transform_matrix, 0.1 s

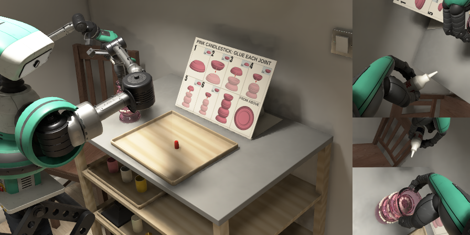R 543 156 1005, 0 0 -100, 71 70 0, 68, tips 15 5 125, 24 87 125, 6 88 125, -10 42 56, -22 42 51. L 622 327 1049, 21 28 -94, -87 49 -5, 26, tips 15 -24 124, 23 -65 125, 7 -64 125, -10 -43 56, -22 -42 51. Base. Camera -416 -1325 1821, 55 67 -50, 74 -67 -9
right matrix: -0.702 0.712 0.003 0.543 0.712 0.702 0.002 0.156 -0.001 0.003 -1.000 1.005; gripper: 0.068; thumb: 0.015 0.005 0.125; index: 0.024 0.087 0.125; middle: 0.006 0.088 0.125; ring: -0.010 0.042 0.056; little: -0.022 0.042 0.051
left matrix: -0.446 -0.871 0.207 0.622 -0.828 0.489 0.275 0.327 -0.341 -0.048 -0.939 1.049; gripper: 0.026; thumb: 0.015 -0.024 0.124; index: 0.023 -0.065 0.125; middle: 0.007 -0.064 0.125; ring: -0.010 -0.043 0.056; little: -0.022 -0.042 0.051
base: 0.000 0.000 0.000

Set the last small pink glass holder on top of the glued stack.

right matrix: -0.703 0.712 0.002 0.543 0.712 0.703 0.001 0.156 -0.001 0.002 -1.000 1.003; gripper: 0.053; thumb: 0.016 0.020 0.124; index: 0.023 0.080 0.125; middle: 0.006 0.081 0.125; ring: -0.010 0.043 0.056; little: -0.021 0.042 0.051
left matrix: -0.446 -0.871 0.206 0.622 -0.828 0.489 0.275 0.327 -0.341 -0.048 -0.939 1.049; gripper: 0.011; thumb: 0.016 -0.043 0.119; index: 0.022 -0.055 0.122; middle: 0.006 -0.055 0.122; little: -0.021 -0.042 0.051
